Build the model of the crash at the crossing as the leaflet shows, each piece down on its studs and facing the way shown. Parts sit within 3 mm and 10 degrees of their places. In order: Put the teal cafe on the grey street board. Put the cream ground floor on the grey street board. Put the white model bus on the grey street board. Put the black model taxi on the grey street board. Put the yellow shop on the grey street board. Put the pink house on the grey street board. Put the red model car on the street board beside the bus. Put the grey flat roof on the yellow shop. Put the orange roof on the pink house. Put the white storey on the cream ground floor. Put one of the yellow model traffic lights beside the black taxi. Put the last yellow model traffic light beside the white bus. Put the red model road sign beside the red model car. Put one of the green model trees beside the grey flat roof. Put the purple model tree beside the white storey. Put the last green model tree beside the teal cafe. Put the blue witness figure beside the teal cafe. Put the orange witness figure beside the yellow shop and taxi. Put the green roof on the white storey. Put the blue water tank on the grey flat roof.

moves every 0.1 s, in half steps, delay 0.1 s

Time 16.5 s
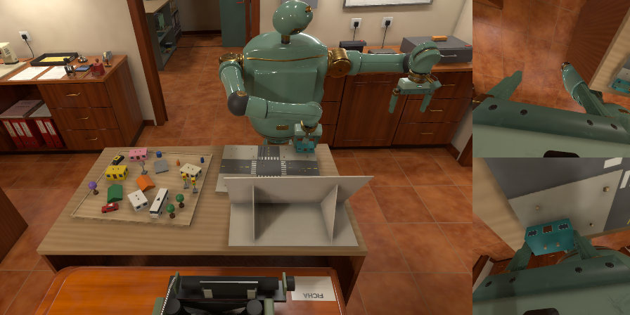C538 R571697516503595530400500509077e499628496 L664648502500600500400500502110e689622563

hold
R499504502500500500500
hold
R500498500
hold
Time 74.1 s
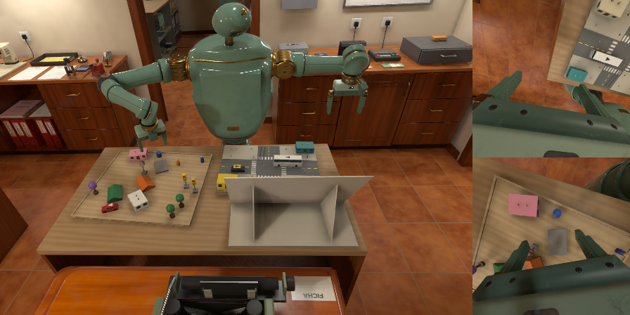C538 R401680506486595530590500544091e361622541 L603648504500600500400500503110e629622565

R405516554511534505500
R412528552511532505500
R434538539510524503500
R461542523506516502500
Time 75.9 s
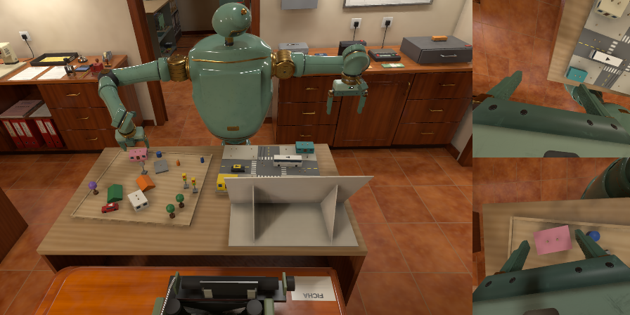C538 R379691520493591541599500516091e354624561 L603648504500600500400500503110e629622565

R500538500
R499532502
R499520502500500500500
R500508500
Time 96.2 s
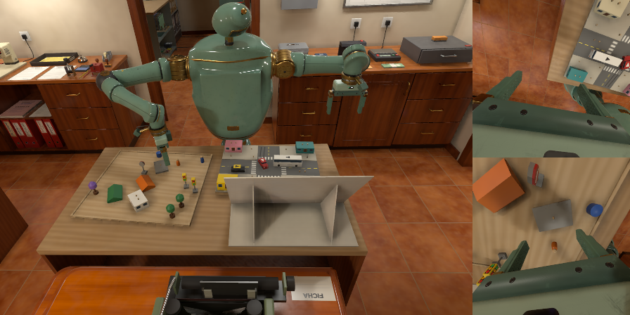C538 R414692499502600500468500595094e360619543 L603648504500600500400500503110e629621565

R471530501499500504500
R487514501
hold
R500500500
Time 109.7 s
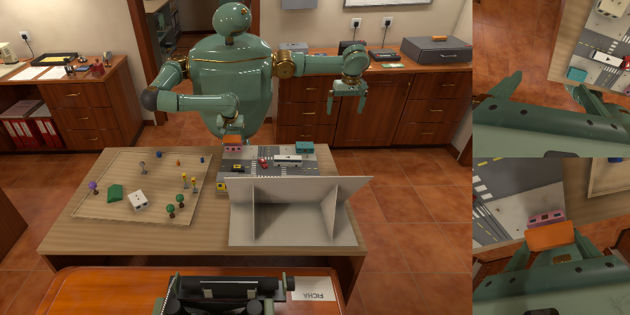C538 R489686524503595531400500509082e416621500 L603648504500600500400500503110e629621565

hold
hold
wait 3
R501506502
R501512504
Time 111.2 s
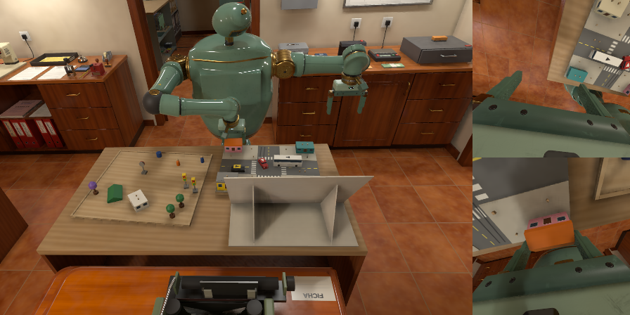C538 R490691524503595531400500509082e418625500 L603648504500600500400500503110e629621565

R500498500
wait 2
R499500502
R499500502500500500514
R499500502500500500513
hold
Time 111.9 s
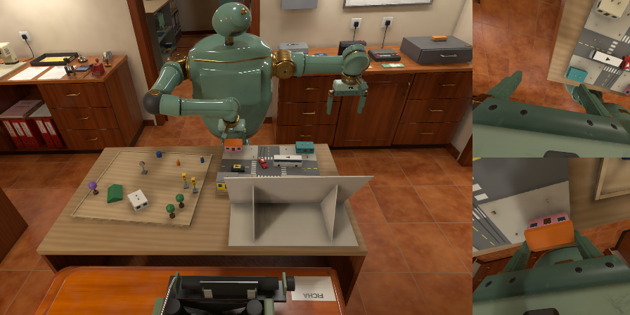C538 R490691524503595531400500509094e418625500 L603648504500600500400500503110e629621565

hold
R500498500
R500488500
R498474501
R496460499500502500500
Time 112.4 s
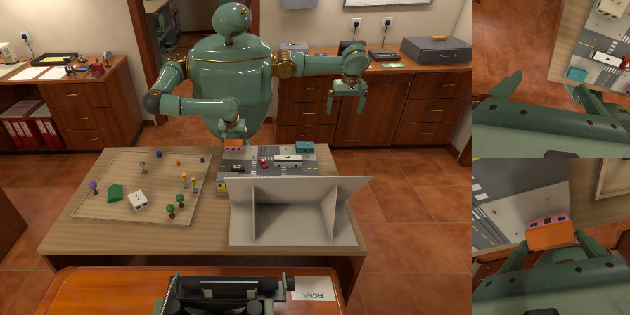C538 R490690524503595531400500509095e418624500 L603648504500600500400500503110e629621565

R493450496500506500500
R474458479500520500500
R451476456500538500500
R433488439500552500500
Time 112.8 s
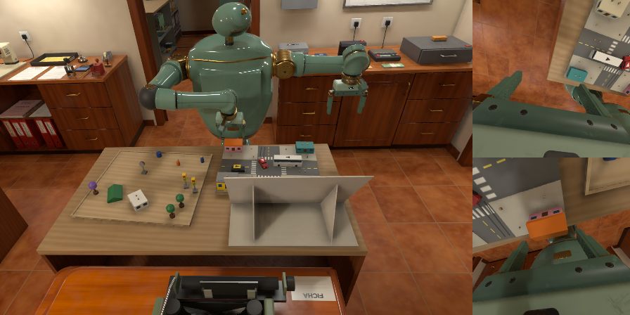C538 R488681522505595530401500516095e413619501 L603648504500600500400500503110e629621565

R423496430500562500470
R420500427500564500500
R418500427500566500500
R416500425500566500500
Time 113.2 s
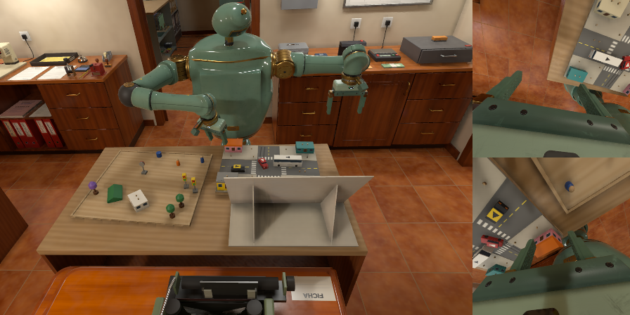C538 R472680508518595526417501556065e392620509 L603648504500600500400500503110e629622565

R416500425499566502500
R419500423499566502500
R417498421500566500500
R415498422500564500500
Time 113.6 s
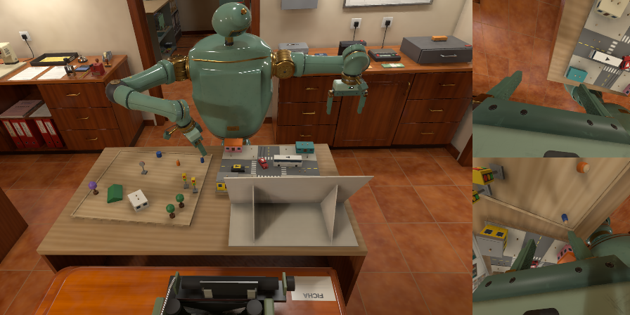C538 R454680492528595514454500589065e377621520 L603648504500600500400500503110e629622565

R413500422499566502500
R414500424499566502500
R415500422500566500500
R415500422498566499500
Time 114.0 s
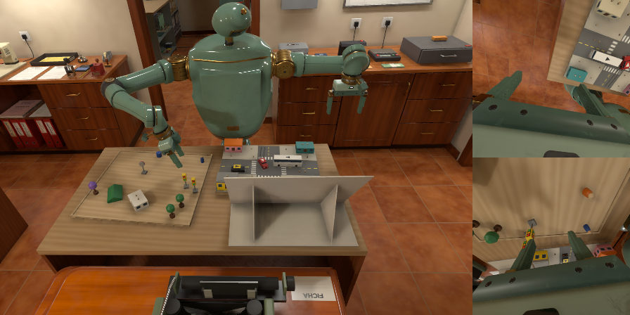C538 R435680475531595500501499600065e369622528 L603648504500600500400500503110e629622565

R413500422498566501500
R413502422498564501500
R412504424500564500500
R416516426500562500500
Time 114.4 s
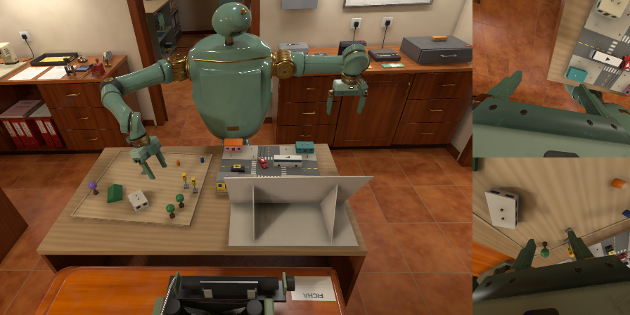C538 R416680459528595485548499588065e368623531 L603648504500600500400500503110e629622565

R423532430499560502500
R445542451498544501500
R470544472498522501500
R490532489498508501500
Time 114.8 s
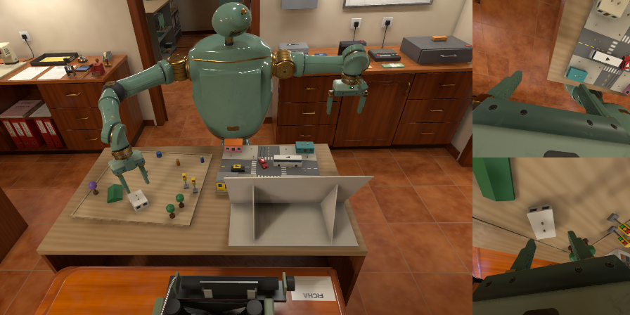C538 R399686445519595476580499561065e370626528 L603648504500600500400500503110e629622565

R501514496
hold
hold
R500500500500500500500
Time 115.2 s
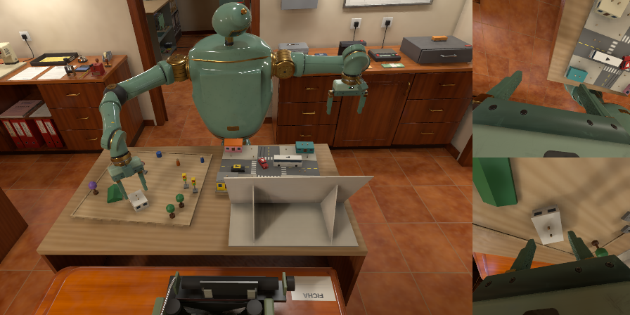C538 R398690444518595475582500558065e371628527 L603648504500600500400500503110e629621565

hold
hold
R501498502
hold
hold
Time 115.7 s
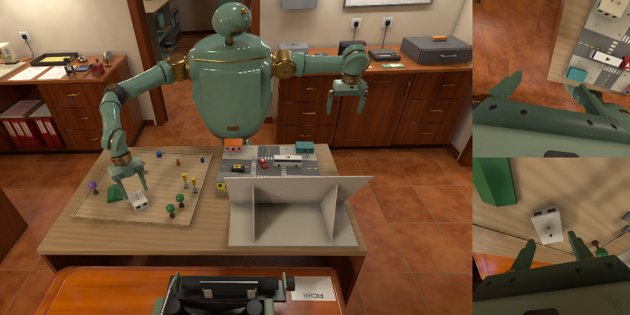C538 R398691444518595475582500558065e371628527 L603648504500600500400500503110e629621565

R500508500
R500520500
R500534500
R499540502
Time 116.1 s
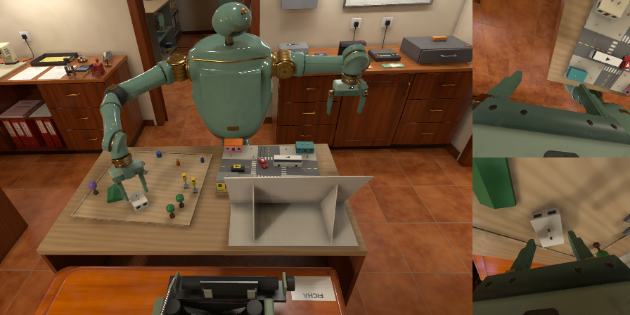C538 R398693444518595475582500558065e371629527 L603648504500600500400500503110e629621565

R501532502
R502518501
R500508500
R499502502500502500500
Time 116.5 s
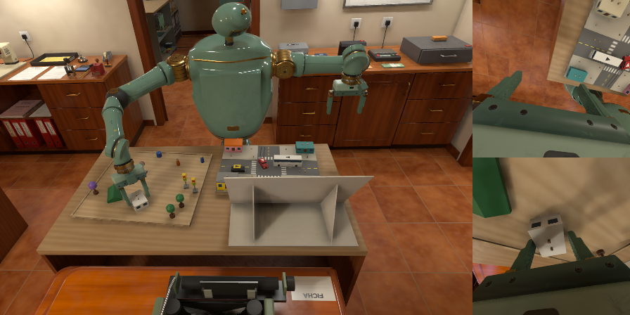C538 R398700444518595475582500558065e372632526 L603648504500600500400500503110e629621565

hold
R500498500500500500477
hold
R500500500
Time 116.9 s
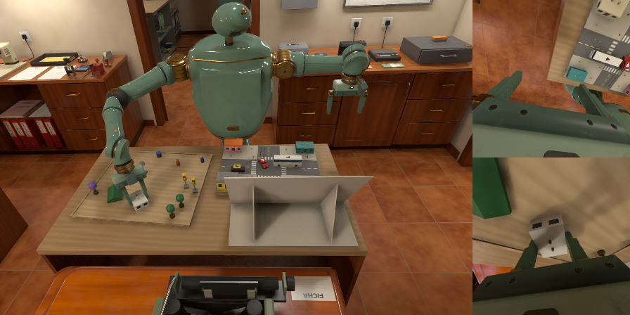C538 R398700444518595475582500557052e372632526 L603648504500600500400500503110e629621565

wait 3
R499490502
R499476502
R500452500
R500432500
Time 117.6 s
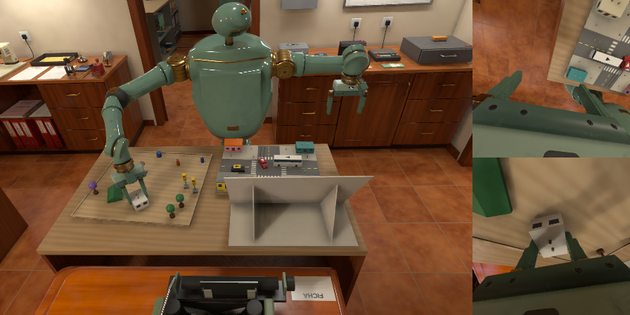C538 R398698444518595475582500557051e372631527 L603648504500600500400500503110e629621565

R499426502
R499432502
R499448502
R500468500
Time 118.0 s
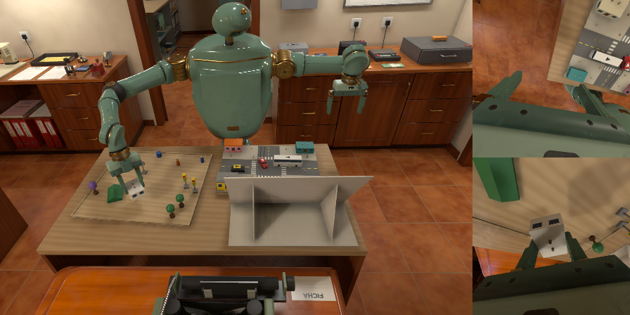C538 R398683444518595475582500557051e370625528 L603648504500600500400500503110e629621565

R500484500
hold
hold
hold
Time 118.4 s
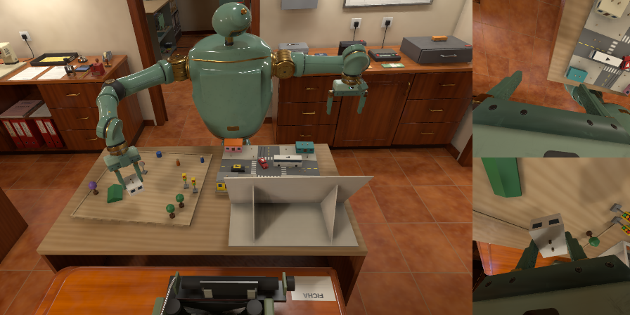C538 R398679444518595475582500557051e370623527 L603648504500600500400500503110e629621565

B500503500
B500511500
B500522500
R506496502499500502500 B501534501
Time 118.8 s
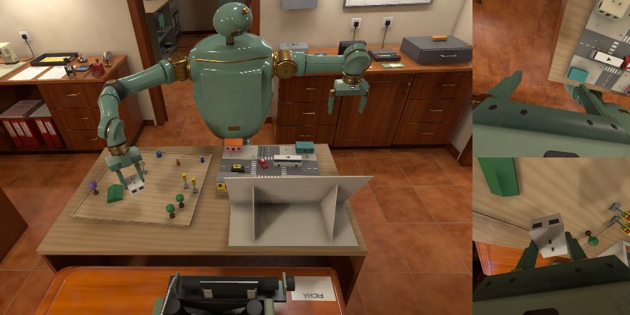C538 R400679444518595475582499557051e372623527 L605648504500600500400500503110e631621565

B501542501
B500548501
B500551501
R499498502 B501551501
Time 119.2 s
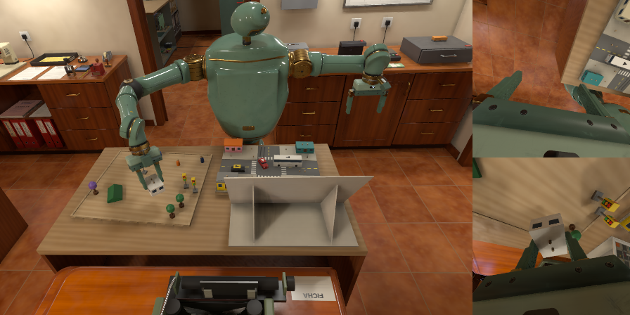C538 R420679443518595475582500558051e389623526 L625648504500600500400500502110e648621565

B501547501
B500541501
B500531501
B500520501
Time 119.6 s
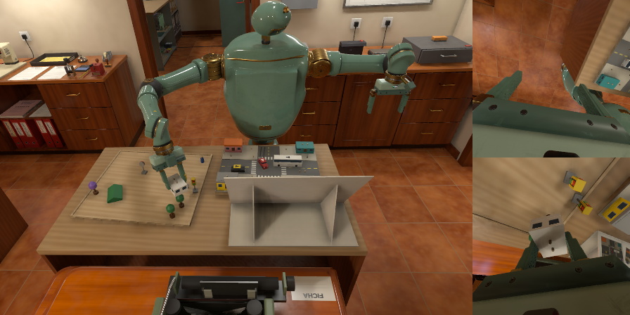C538 R440679441517595475582500558051e409623525 L644649503500600500400500502110e668621564

hold
hold
hold
hold
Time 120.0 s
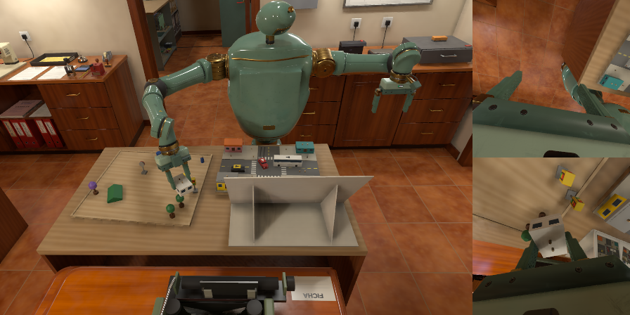C538 R443679441518595475582500558051e414623525 L647648503500600500400500502110e673622564

hold
hold
hold
R510490503500498500500
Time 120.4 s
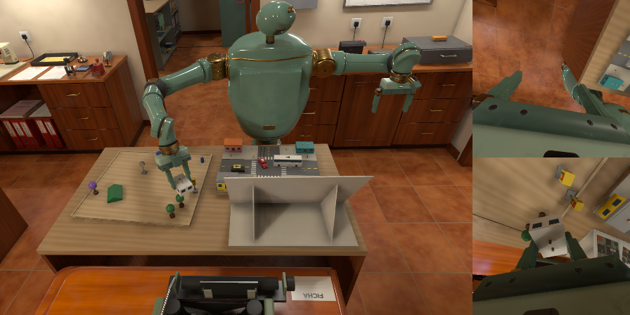C538 R443679441518595475582500558051e414623525 L647648503500600500400500502110e673621564

R526480505500494500500
R556478506500488500500
R582482509500484500500
R600486512500480500500
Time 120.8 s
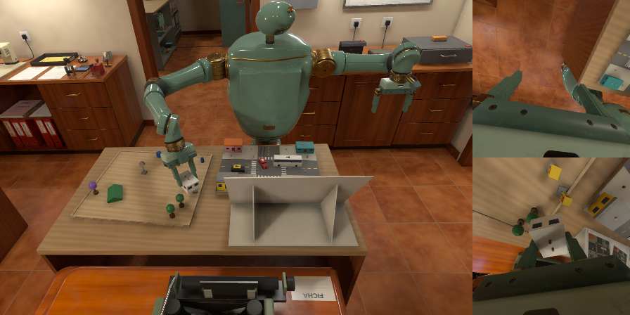C538 R451676442519595476578500563051e415622524 L647648503500600500400500502110e673621564

R608490514500478500500
R610496512500478500500
R610498512501478498500
R610500514501476498500
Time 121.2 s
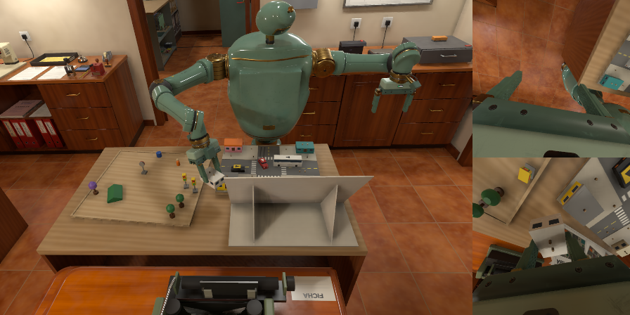C538 R474675444522595479567500574051e422621517 L647648503500600500400500502110e673621564

R610498514500476500500
R610498514500478500500
R610498512500478500500
R610498512501478498500
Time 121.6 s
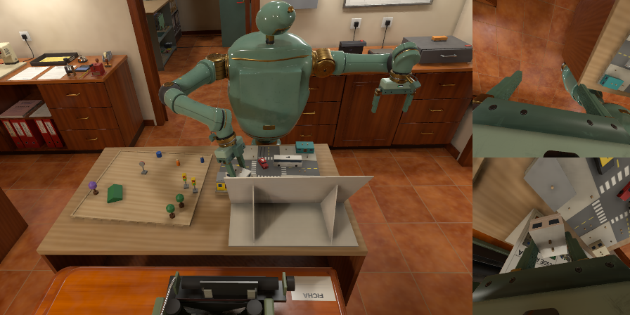C538 R498675446526595484553500585051e433622509 L647648503500600500400500502110e673621564

R608498514499478498500
R608498514498478499500
R608498514500478500500
R610498512500478500500
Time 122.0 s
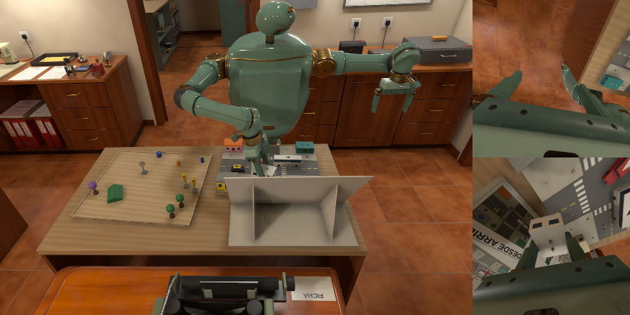C538 R521675449528595488539500592051e448622501 L647648503500600500400500502110e673621564

R610500512498476499500
R608502514499476498500
R606506513499478498500
R604514513498480499500
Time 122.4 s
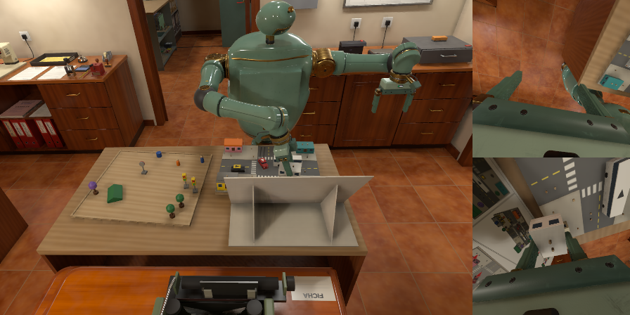C538 R545675451530595494522499598051e468622497 L647648503500600500400500502110e673621564

R596524511500482500500
R568534507500486500500
R538536504498492499500
R514524502
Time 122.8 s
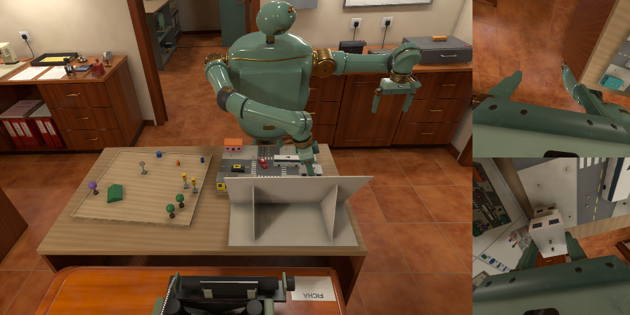C538 R563681453530595498510499599051e488624498 L648649503500600500400500502110e673621564

R502508501
hold
hold
hold
hold
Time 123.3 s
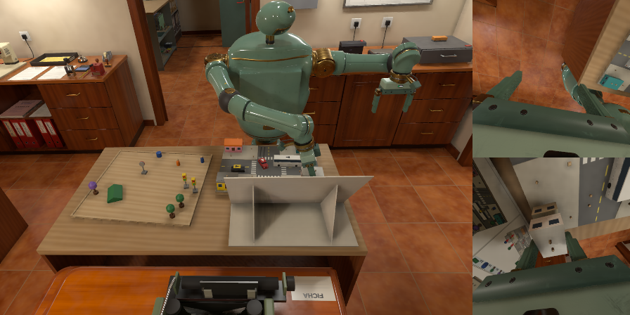C538 R564683453531595497510500600051e490626499 L647648503500600500400500502110e673621564

hold
R498506499
R499512498
R501512498
R500508500
R499506502
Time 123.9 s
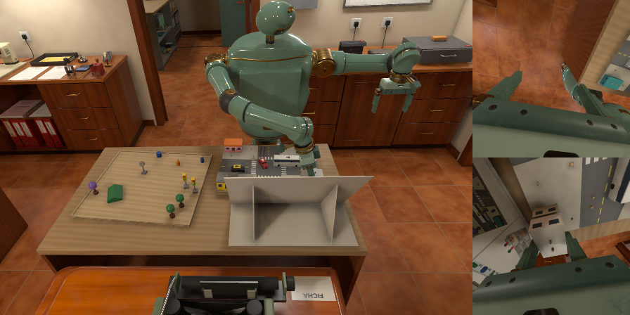C538 R564686452531595497510500600051e491627499 L647648503500600500400500502110e673621564

R499508502
R499512502
R499516502
hold
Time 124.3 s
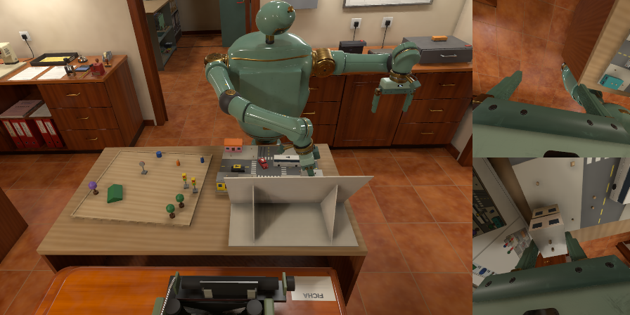C538 R564686452531595496510501600051e491628499 L647648504500600500400500502110e673621564

R499518502
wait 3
R499514502
R499510502
R502508501
R500508500
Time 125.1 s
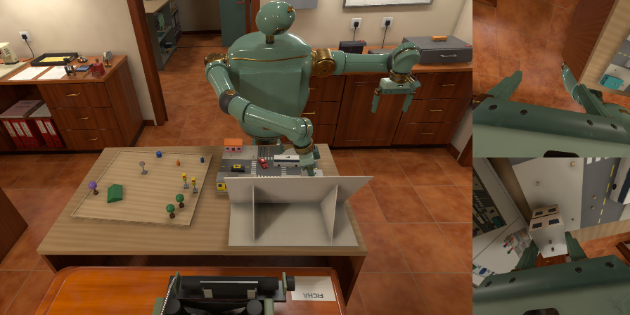C538 R564686452531595496510501600051e491628499 L647648504500600500400500502110e673622564

R498506501
hold
hold
R497506503
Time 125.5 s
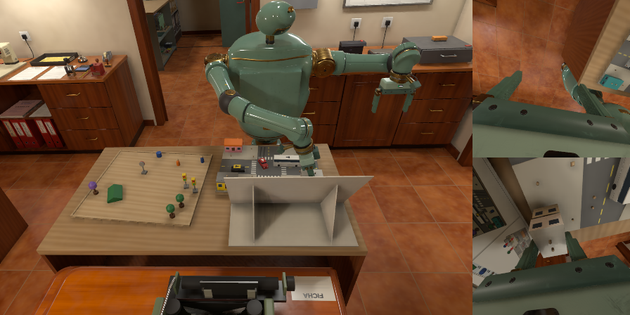C538 R564686452531595497510500600051e491628499 L647648503500600500400500502110e673621564

R498506506
hold
R501506504
R501506502
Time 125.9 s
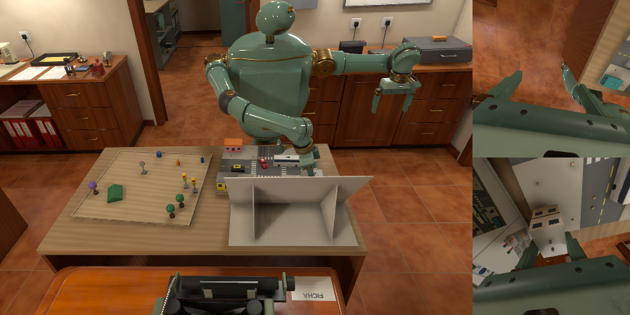C538 R564686452531595496510501600051e490628499 L647648503500600500400500502110e673621564

hold
R504506501
R502506499
hold
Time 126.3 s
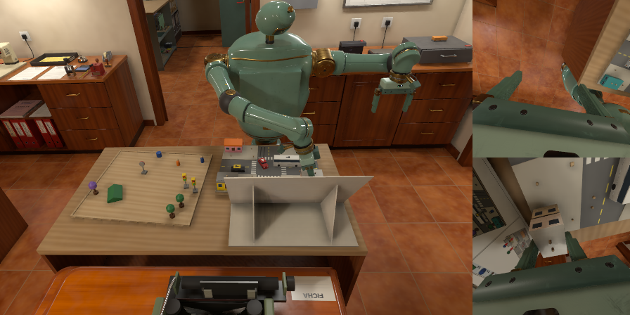C538 R564686452531595497510500600051e491628499 L647648503500600500400500502110e673621564

R501506496
hold
R499504498
R496502499
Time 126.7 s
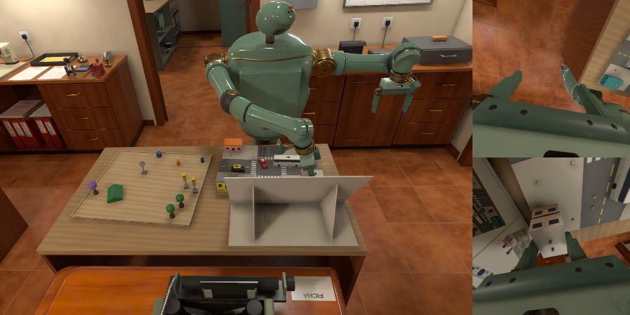C538 R564687452531595497509500600051e492628499 L647648503500600500400500502110e673621564

R496502499
R498504501500500500500
hold
R498504499
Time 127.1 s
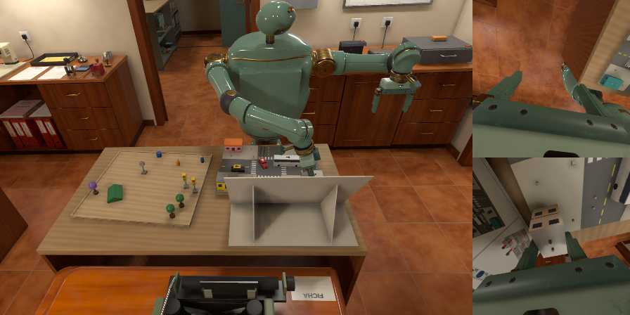C538 R564687452531595497509500600051e491628499 L648648503500600500400500502110e673621564

R498502501502500501500
R498504501
R499504502
hold
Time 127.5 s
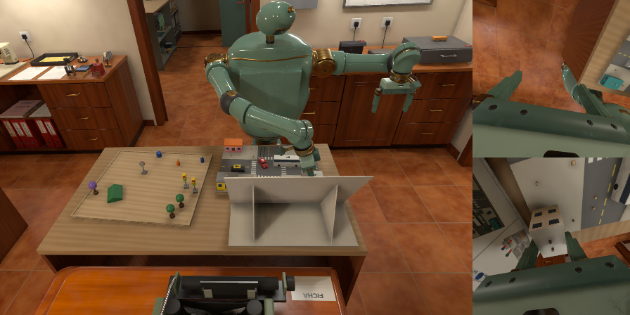C538 R564688452531595498509499600051e492629499 L648648503500600500400500502110e673621564

R499506502
hold
R499508502
R499508502500500500500
R499506502
hold
